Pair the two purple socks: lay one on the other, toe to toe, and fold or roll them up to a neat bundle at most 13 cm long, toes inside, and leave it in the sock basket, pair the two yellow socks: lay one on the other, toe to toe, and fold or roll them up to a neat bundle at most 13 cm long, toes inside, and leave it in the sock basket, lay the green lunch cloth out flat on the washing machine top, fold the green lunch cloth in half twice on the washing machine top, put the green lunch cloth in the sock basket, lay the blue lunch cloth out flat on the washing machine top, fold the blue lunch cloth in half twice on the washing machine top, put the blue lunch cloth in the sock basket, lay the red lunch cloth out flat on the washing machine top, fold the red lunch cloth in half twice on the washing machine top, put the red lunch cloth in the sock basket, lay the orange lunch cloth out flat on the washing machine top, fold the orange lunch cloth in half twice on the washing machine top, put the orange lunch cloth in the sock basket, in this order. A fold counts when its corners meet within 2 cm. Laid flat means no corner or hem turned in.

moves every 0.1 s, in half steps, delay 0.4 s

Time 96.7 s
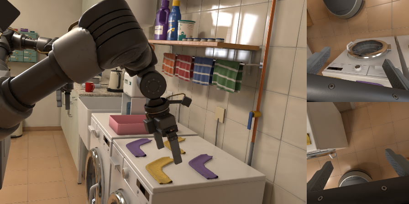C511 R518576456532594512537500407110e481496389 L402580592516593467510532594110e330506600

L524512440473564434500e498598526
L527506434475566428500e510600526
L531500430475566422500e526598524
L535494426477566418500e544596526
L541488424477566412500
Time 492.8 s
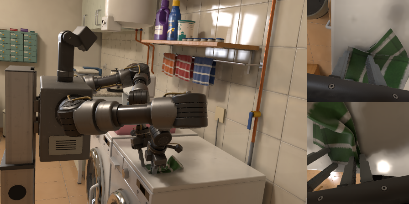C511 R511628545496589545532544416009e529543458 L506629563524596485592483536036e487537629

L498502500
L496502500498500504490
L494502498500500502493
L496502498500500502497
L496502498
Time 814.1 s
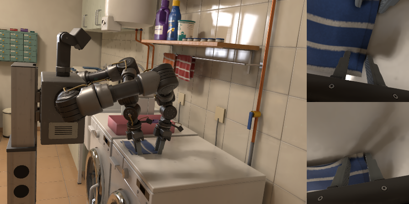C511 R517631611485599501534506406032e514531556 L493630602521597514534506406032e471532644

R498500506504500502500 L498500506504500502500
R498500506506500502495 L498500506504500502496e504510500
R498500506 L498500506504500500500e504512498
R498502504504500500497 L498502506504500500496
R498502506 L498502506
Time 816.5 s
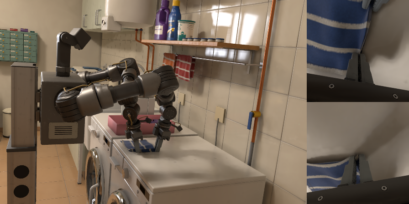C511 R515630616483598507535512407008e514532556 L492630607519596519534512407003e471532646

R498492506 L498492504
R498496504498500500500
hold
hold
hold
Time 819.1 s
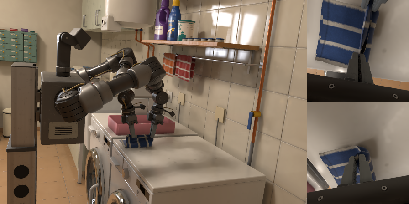C511 R507619637487599493534498406008e500527584 L484619628523597507534499406003e465520675

L498504506
hold
hold
hold
hold
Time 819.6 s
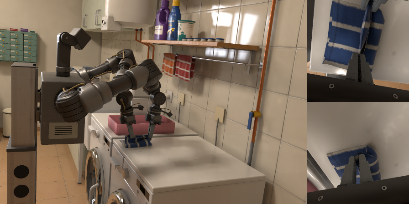C511 R506622642488599492534497406008e497530589 L482621633524597505534497406003e464522681

hold
R498502506 L496502506
R496504512498500500500 L494504510498500498500
R492508520 L490508520e494500518
R488512524498500498500 L488512526
R488514526498500498500 L488512526498500500500
R490514524 L488514524
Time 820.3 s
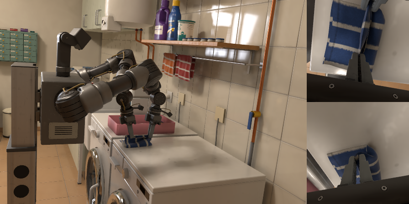C511 R506622642488599492534497406008e497530590 L482621633524597506534497406003e464522682

R490514522 L490514522498500500500
R492514518 L490514520
R492514516502500500500 L490514516498500500500
R492512514 L492516516
R492510512502500500500 L494514512498500498500
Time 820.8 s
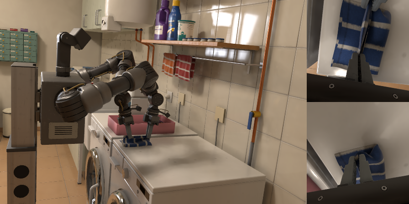C511 R503625648489599491535495406008e492534597 L479624640524597504534495406003e463524688

R496508510 L496510508
L496504504
hold
hold
hold
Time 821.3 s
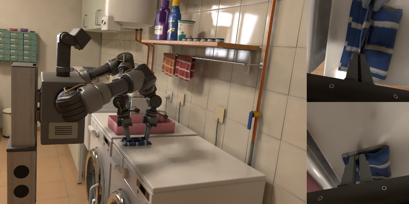C511 R501628652488599492535496406008e491537600 L477628644525597502534493406003e462528693

hold
R498500500502500500510 L500500500502500502507
R498498502502500498509 L500498500502500502515
R500498502502500498500 L500498502504500502500
R498496504502500498518 L498496502506500502515
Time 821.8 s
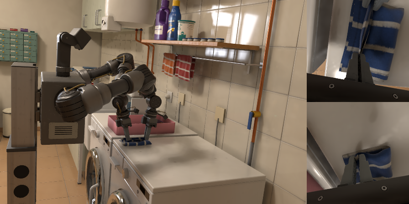C511 R501628653488599492535496406008e491537600 L477628644525597502534493406003e462528693

R498498504504500498500 L498498504506500502500
R498498504504500498517 L500498502504500502508
L500498502504500502500
R498500504502500500508 L498498504502500500508
R498500504 L498500504502500500500
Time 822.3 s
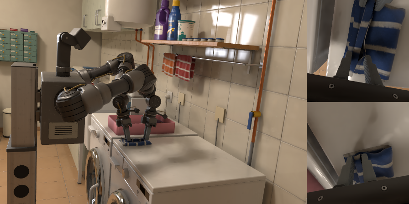C511 R501628653490599494534497406023e491536599 L477628644524597505534497406026e463527691

R498500504502500500508 L498500504502500500508
R498500504 L498500504
R500500502500500500508 L498500504500500500508
R500500502500500500500
R498500502
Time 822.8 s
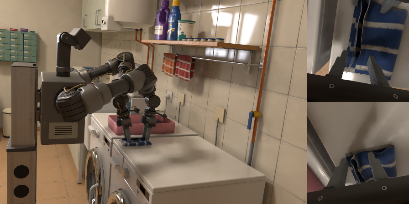C511 R500628654490599496535499406050e492536598 L476628645523597508534500406050e463526690

R498500502
L500500500
hold
hold
hold
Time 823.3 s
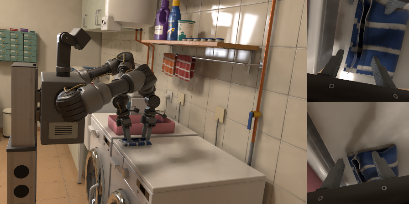C511 R500628655490599496534500406058e492536599 L476628646523597508534500406058e463526690

R498498502502500500496 L500496500
R498496506502500500492 L498490498502500500497
R496492510504500502500 L498484498
R494490514506500502496 L496482496500500500500
R494492514506500502500 L496480496498500500497
R496494514506500502494 L496480496498500500497
R496498510506500502500 L498482496
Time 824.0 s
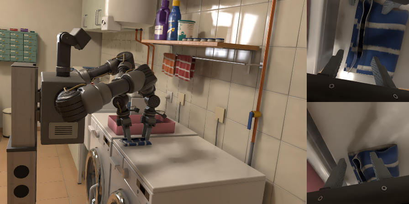C511 R500627656490599497534501406050e492536599 L476627646523597509534500406058e462525690

R498500508508500504495e510496488 L496488496
R498502506508500504500 L498494492
R498502504508500504495 L500498486500500500497
R496506504508500502500 L502500480
R498506504508500502500 L504500478
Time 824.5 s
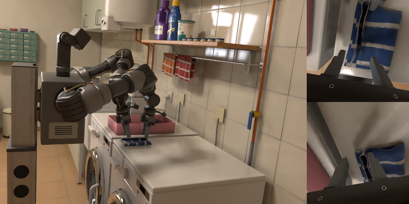C511 R499626659488599502535506406035e493536597 L475622645523597508535499406052e460521690

R498504504506500502500 L504500476498500502500
R498504504506500502496 L504502476498500502497e506496480
R498506504504500502500 L502502480
R498506504504500502500 L502502486
L500504492498500502500
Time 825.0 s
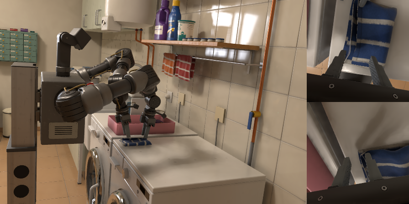C511 R498627660486599509534513407030e496537594 L475622641523597508535499406049e462521687

R500502502 L498506498496500504500
L498510500496500504500
L498512500496500504500
R500494500 L498514498496500504500
R502488498 L498512500496500504500
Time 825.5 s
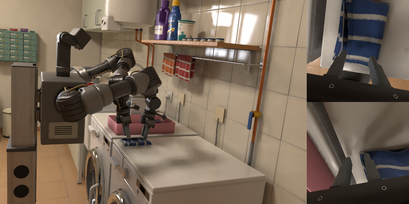C511 R498628661484598512534517408026e498538593 L476622637521598506535498406046e463521684

R504480498 L498510502496500504500
R506476498500500500504 L496508504498500506500
R508472496 L496506508498500506500
R508472494500500500503 L496504510496500506500
R514470488500504500500 L494504512496500506500
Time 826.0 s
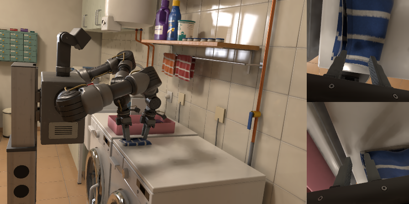C511 R498627661485598512534517408026e498537592 L476625637518598503535496406046e464525687

R518470480500508500500 L492504512498500506500
R526468468502514502500 L494504510498500506500
R534466458502518502503 L496504506498500506500
R542464448502524502500 L496506506498500506500
R544464442502528502500 L496506506498502504500
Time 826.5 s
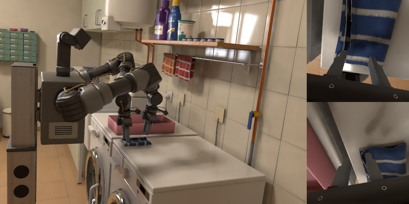C511 R501620659485598513533517407032e499532589 L474627639512599500535496406046e463527692

R545464438502530502500 L498504506498500504500
R549464436502532500500 L498504504498500506500
R547466438502530502500 L498504504498500506500
R544468440500528502504 L498506504498500504500
R538474446500526502500 L498504504498500504500
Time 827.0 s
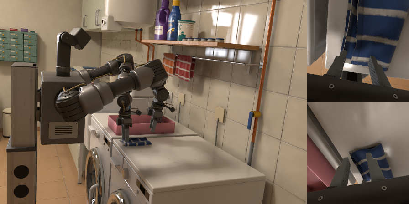C511 R510611647486598518514519403035e506527573 L473628641508600498534496406046e462529696

R532478456500522500503 L498504504498500504500
R524484468500516500500 L498502502
R516488480500510500500e500490478 L498502500500500502500
R508494490500506500500e498492488
R502498496e498494494
